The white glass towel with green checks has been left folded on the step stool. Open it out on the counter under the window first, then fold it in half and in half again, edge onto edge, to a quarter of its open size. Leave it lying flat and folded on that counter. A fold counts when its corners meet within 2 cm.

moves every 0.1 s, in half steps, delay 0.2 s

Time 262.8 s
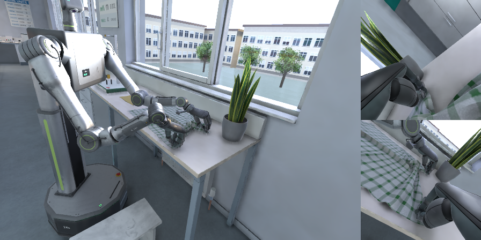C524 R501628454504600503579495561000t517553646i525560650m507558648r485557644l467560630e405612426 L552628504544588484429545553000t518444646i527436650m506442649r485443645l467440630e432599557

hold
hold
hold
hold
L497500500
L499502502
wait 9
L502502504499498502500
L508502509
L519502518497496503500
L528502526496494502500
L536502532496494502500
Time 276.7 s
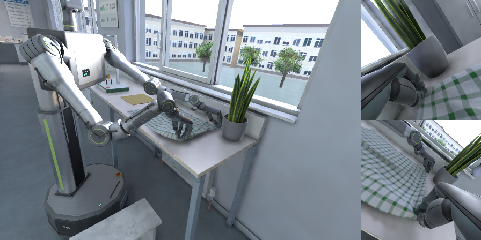C524 R508615456501600501576499565000t514551647i526559649m505566649r485557645l467560630e417603426 L576628523541589481419545538000t519443646i527436650m506442648r485443645l467440630e453577565

R514446512
R514444512
R515444513
R514446514
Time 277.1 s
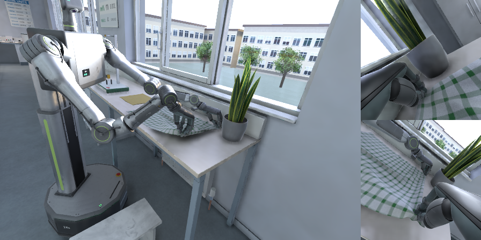C524 R510607457501600501576499565000t513551647i526559649m505566649r485557645l467560630e422599426 L576628523541589481419545538000t519443646i527436650m506442649r485443645l467440630e453577565

R516446516
R517446517
R518446515
R517448514
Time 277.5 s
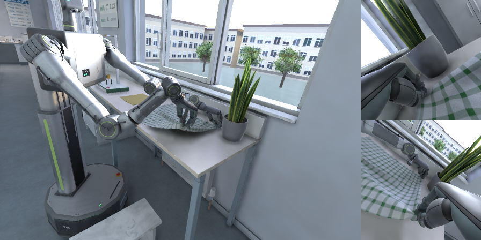C524 R513598460501600501576499565000t513551647i526559649m505566649r485557645l467560630e428594427 L576628523541589481419545538000t519443646i527436650m506442649r485443645l467440630e453577565

R515454513
R511464512
R508474509
hold
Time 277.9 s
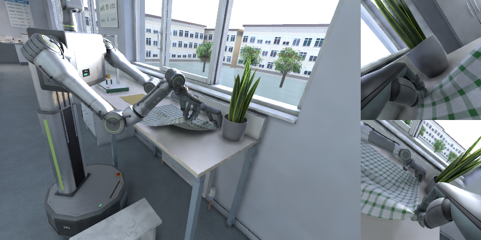C524 R516589462501600501576499565000t513551647i526559649m505566649r485557645l467560630e433588428 L576628523541589481419545538000t519443646i527436650m506442649r485443645l467440630e453577565

hold
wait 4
R497496500501496498500
R496496499504490498500
R495496496507480495500
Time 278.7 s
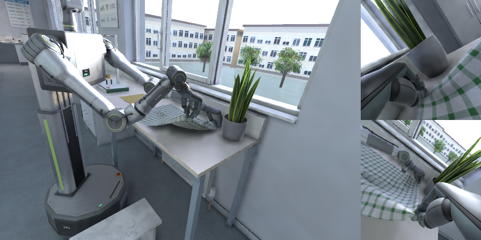C524 R517587463501600501576499565000t513551647i526559649m505566649r485557645l467560630e435586428 L576628523541589481419545538000t519443646i527436650m506442649r485443645l467440630e453577565

R495498496509470495500
R495496493511464493500
R495494493514460493500
R494494492514460493500 L493502502
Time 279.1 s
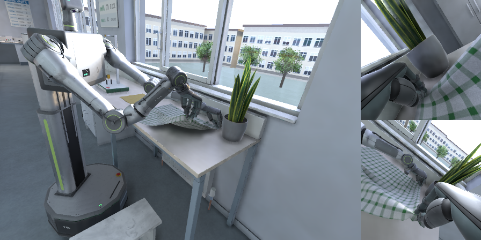C524 R517587462503600504569495573000t513551647i526558649m505566649r485557645l467560630e435585425 L576628523541589481419545538000t519443646i527436650m506442649r485443645l467440630e453577565

R494494492514460493500
R495496493515460492500
R495496493515458492500
R494496495514460493500
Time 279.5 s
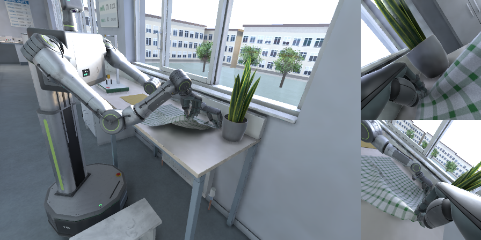C524 R516586461505599513549486586000t513551647i526558649m505566649r485557645l467560630e435582419 L576628523541589481419545538000t519443646i527436650m506442648r485443645l467440630e453577565

R494494495512464495500
R495496496508472496500
R497496497505480497500
R498496499504488498500
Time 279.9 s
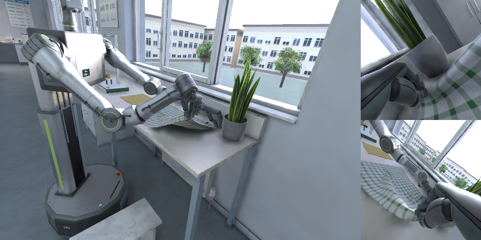C524 R515586461505597522525477594000t513551647i526558649m505566649r485557645l467560630e437579415 L576628523541589481419545538000t519443646i527436650m506442648r485443645l467440630e453577565

R497498500
hold
hold
hold
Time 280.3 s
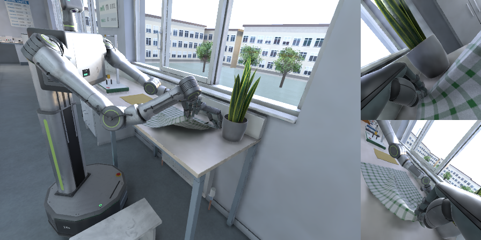C524 R515585460505596526516474595000t513551647i526558649m505566649r485557645l467560630e438577415 L576628523541589481419545538000t519443646i527436650m506442648r485443645l467440630e453577565

R498502499497506500500
R499510494496510502500
R503522487493520502500
R505532481492528504500
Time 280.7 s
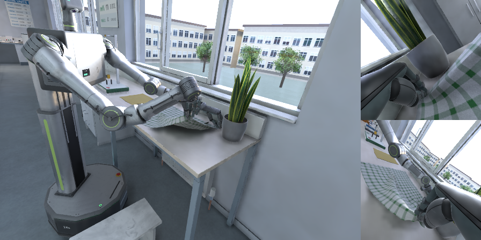C524 R515586460505597525518474595000t513551647i526558649m505566649r485557645l467560630e438577415 L576628523541589481419545538000t519443646i527436650m506442648r485443645l467440630e453577565

R508540478491534505500
R508546475488538505500
R509548476488540505500
R509548476488540505500
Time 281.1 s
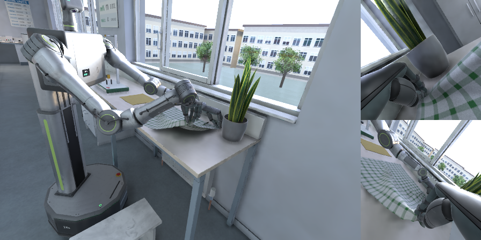C524 R517592456506598519534480592000t513551647i526558649m505566649r485557645l467560630e435581414 L576628523541589481419545538000t519443646i527436650m506442648r485443645l467440630e453577565

R507546480488538505500
R503546484489534504500
R494544495489528504500
R486542504492522504500
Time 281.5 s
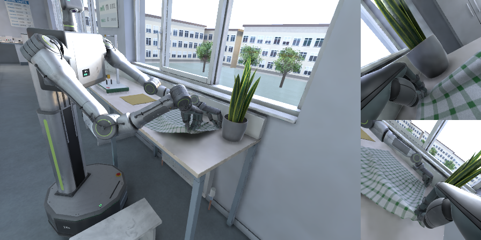C524 R518601452506599511556488582000t513551647i526558649m505566649r485557645l467560630e430587415 L576628523541589481419545538000t519443646i527436650m506442648r485443645l467440630e453577565

R477540515495516503500
R472540521496512502500
R470540524496510502500
R470538524497508503500
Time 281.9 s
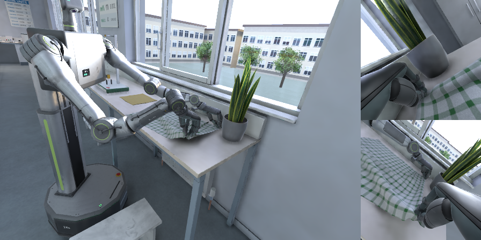C524 R516609452505600506566493574000t513552647i526558649m505566649r485557645l467560630e425593418 L576628523541589481419545538000t519443646i527436650m506442648r485443645l467440630e453577565

R470538524497508503500
R470538524497508503500
R471538525496510502500
R471538525497510503500
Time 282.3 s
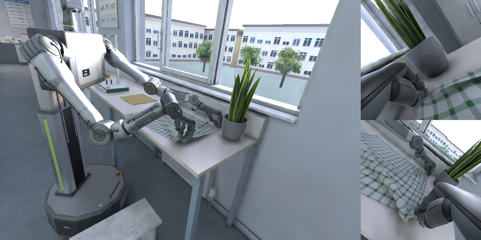C524 R511616456503600504571495571000t513552647i526558649m505566649r485557645l467560630e420600423 L576628523541589481419545538000t519443646i527436650m506442648r485443645l467440630e453577565

R472536524497508503500
R472534521497508503500
R479526516
R484518513499504502500
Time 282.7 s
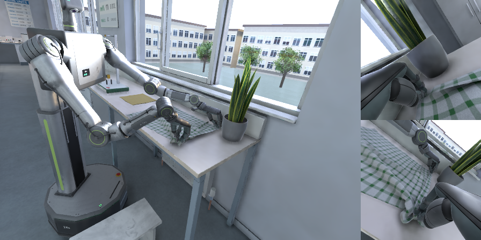C524 R506623460502600502574497567000t513552647i526558649m505566649r485557645l467560630e414606429 L576628523541589481419545538000t519443646i527436650m506442649r485443645l467440630e453577565

R492508506
hold
hold
hold
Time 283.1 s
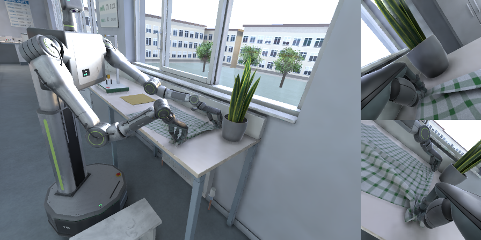C524 R503626462501600501576498565000t513552647i526558649m505566649r485557645l467560630e411609433 L576628523541589481419545538000t519443646i527436650m506442649r485443645l467440630e453577565

R501494498500504500500
R507484495503506503500
R513470490505512504500
R520460485508516506500
R524450481509520508500
R526444478512520507500
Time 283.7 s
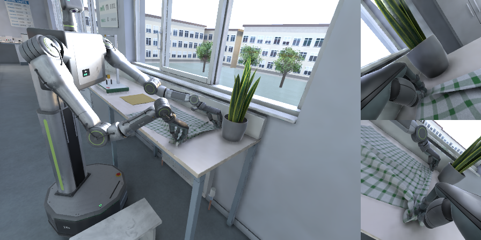C524 R505624461500600502578499562000t513552647i526558649m505566649r485557645l467560630e412608432 L576628523541589481419545538000t519443646i527436650m506442649r485443645l467440630e453577565

R528442479514522509500
R528442479512522507500
R527444483512524507500
R523444488509526505500
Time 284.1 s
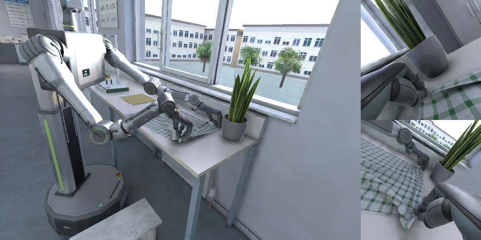C524 R509615458496599510585499552000t513552647i526558649m505566649r485557645l467560630e418603426 L576628523541589481419545538000t519443646i527436650m506442649r485443645l467440630e453577565

R518444497509528502500
R514446502507528501500
R513446506507530498500
R512446507507530498500
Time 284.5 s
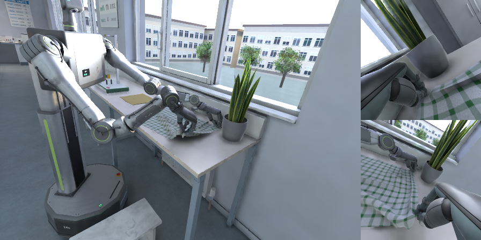C524 R514605456494598517592499538000t513552647i526558649m505566649r485557645l467560630e423597423 L576628523541589481419545538000t519443646i527436650m506442648r485443645l467440630e453577565

R512446510507530498500
R511448509506530499500
R511450509506530499500
R511452509506526499500
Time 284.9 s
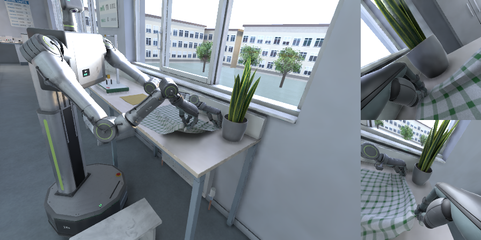C524 R516596457498598522598497521000t513552647i526558649m505566649r485557645l467560630e426595424 L576628523541589481419545538000t519443646i527436650m506442649r485443645l467440630e453577565

R509462508504520498500
R506472505503514500500
hold
R499492502500504500500
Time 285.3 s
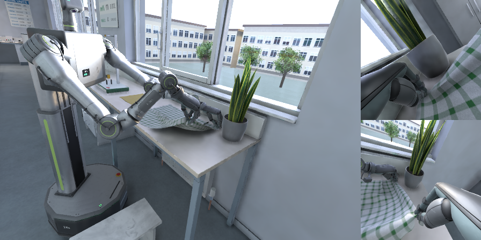C524 R519588458503597526600496504000t513552647i526558649m505566649r485557645l467560630e429593427 L576628523541589481419545538000t519443646i527436650m506442649r485443645l467440630e453577565

hold
hold
hold
hold
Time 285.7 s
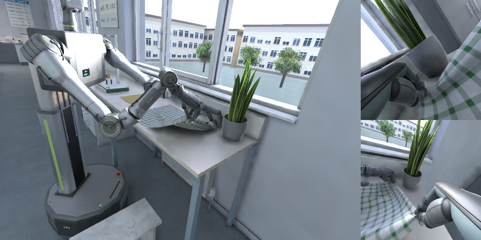C524 R519586458504597526600496501000t513552647i526558649m505566649r485557645l467560630e430592428 L576628523541589481419545538000t519443646i527436650m506442648r485443645l467440630e453577565

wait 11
R495498506503496503500
R488498514506492502500
R478496526510482503500
R469496537515476504500
R464496546520468507500
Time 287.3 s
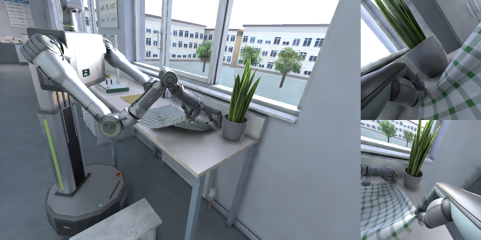C524 R518586459502596527600497503000t513552647i526558649m505566649r485557645l467560630e430592427 L576628523541589481419545538000t519443646i527436650m506442648r485443645l467440630e453577565

R461496550522466508500
R458498553522464508500
R458502556519466508500
R458510556513468506500
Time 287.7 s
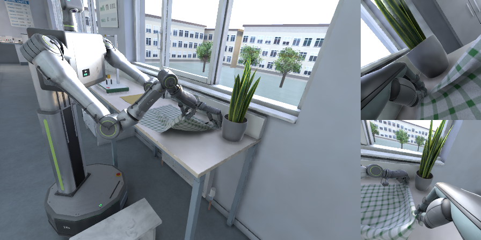C524 R512586467494593536598499520000t513552647i526557649m505566649r485557645l467560630e429592425 L576628523541589481419545538000t519443646i527436650m506442649r485443645l467440630e453577565

R458518559510470503500
R458524559506470502500
R458528559503472503500
R460530560502472501500
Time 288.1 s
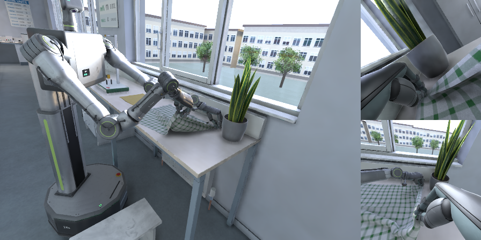C524 R505587477482589542592500539000t512552646i526557649m505566649r485557645l467560630e428594428 L576628523541589481419545538000t519443646i527436650m506442649r485443645l467440630e453577565

R461532559500474500500
R461530556500474500500
R465528551500476500500
R471520541500482500500
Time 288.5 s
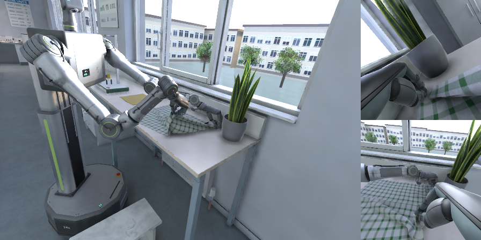C524 R497593487475588539584500554000t512552646i526557649m505566649r485557645l467560630e425598436 L576628523541589481419545538000t519443646i527436650m506442649r485443645l467440630e453577565

R480514527500488500500
R487506515
hold
hold
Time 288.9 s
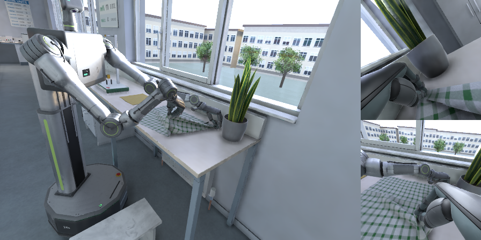C524 R492597494471589536577500564000t512552646i526557649m505566649r485557645l467560630e423601444 L576628523541589481419545538000t519443646i527436650m506442649r485443645l467440630e453577565

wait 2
R501494493498500499500
R508492484495502496500
R518484469491504492500
R526480456486506491500
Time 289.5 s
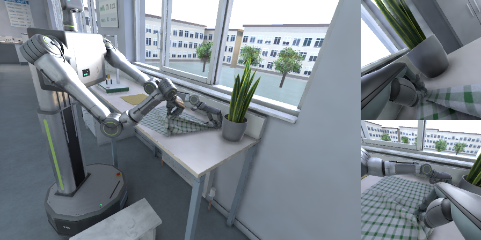C524 R491598495470589536577500564000t512553646i526557649m505566649r485557645l467560630e423601444 L576628523541589481419545538000t519443646i527436650m506442649r485443645l467440630e453577565

R533476444482508487500
R537474437480508486500
R538472436479510485500
R540472437479510485500
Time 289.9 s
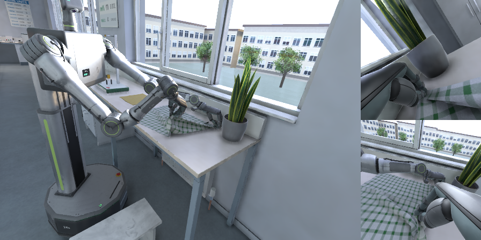C524 R496595488476592530579500562000t512553646i526557649m505567649r485557645l467560630e426598440 L576628523541589481419545538000t519443646i527436650m506442649r485443645l467440630e453577565

R538476438477510486500
R539480441476508491500
R536490444474506497500
R535496449473506501500
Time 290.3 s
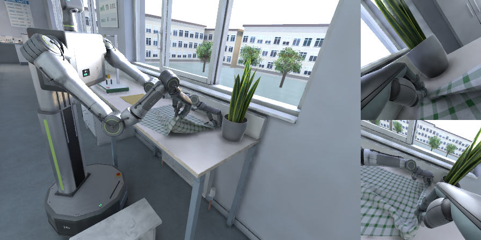C524 R504591476486597519582501557000t512553646i526557649m505567649r485557645l467560630e430593434 L576628523541589481419545538000t519443646i527436650m506442649r485443645l467440630e453577565

R534502450472504505500
R531504453471504507500t510536481
R527506458474504507500
R518504466478502505500
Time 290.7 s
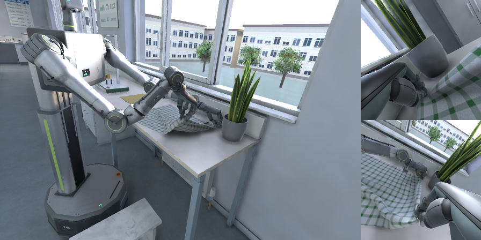C524 R511590466487599504584509553000t512553646i526557649m505567649r485557645l467560630e435587432 L576628523541589481419545538000t519443646i527436650m506442648r485443645l467440630e453577565

R507500472486502504500
R498496480490502502500
R492496485
R489496488497500500500
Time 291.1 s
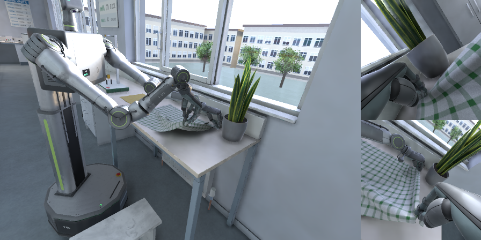C524 R515591458483598491584519550000t512554646i526557649m505568649r485557645l467560630e438583433 L576628523541589481419545537000t519443645i527436650m506442648r485443645l467440630e453577565

R489496491 Li496523489
R491494492
hold
hold
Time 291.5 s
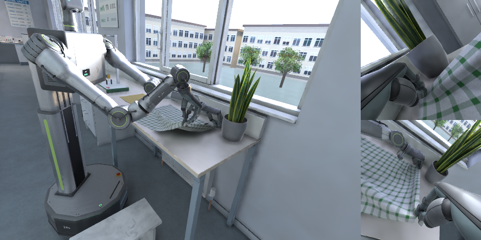C524 R514591456482598489584521549000t512554646i526558649m505568649r485557645l467560630e438583432 L576628522541589481419545537000t519443645i527436650m506442648r485443645l467440630e453577565

hold
R497498500
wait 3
R497502500 L492498504t504472484i497521490m499508495r500498500l500499500
R496510499 L493492502t501492495i498504497m499495500r499487502l498489502
R494522501 L493482502t500522502i500484499m499477501r499473501l498473501
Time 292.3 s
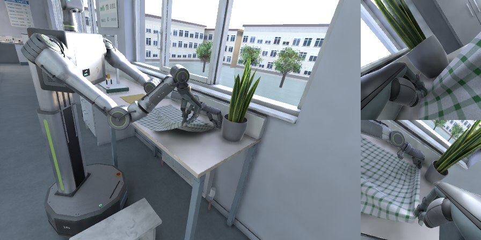C524 R513591456482598489584521549000t512554646i526558649m505568649r485557645l467560630e438583431 L576628522541589481419545538000t519443645i526436650m506442648r485443645l467440630e453577565

R494530501 L492470501503500503500t501534504i502478501m499467501r499470501l500471500
R494534501 L486464498508502506500i501482500m500473501r501482499l501481499
R494534498 L480464499513506513500t500522501i500486500m500486500r501489499l502489499
R494530495 L474470497519508518500t500511499i501493499r501495499
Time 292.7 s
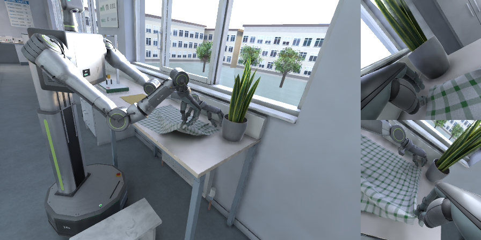C524 R513595455482598489584521549000t512554646i526557649m505568649r485557645l467560630e436585431 L576625523540590482419544538030t518465648i524418650m504416649r484415646l466413631e452578566

R494526492 L471472497523510522500t500505499l501496499
R493522489 L467478496528512526500t500501500
R493520489 L466478497529512527500
R492518491 L467478496528510526500
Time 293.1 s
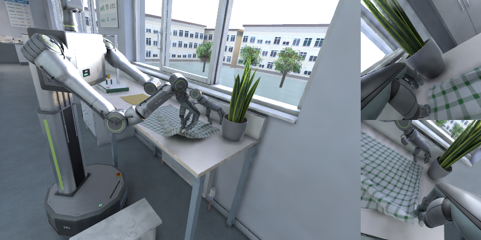C524 R512601454482598489584521549000t512554646i526557649m505568649r485557645l467560630e434588431 L572621523529595491417530546055t518481648i525409649m505409649r485408645l467406630e453577565

R494518492 L470480498525510523500
R494512495 L476484498519508518500
R495508496 L482488500514506514500
hold
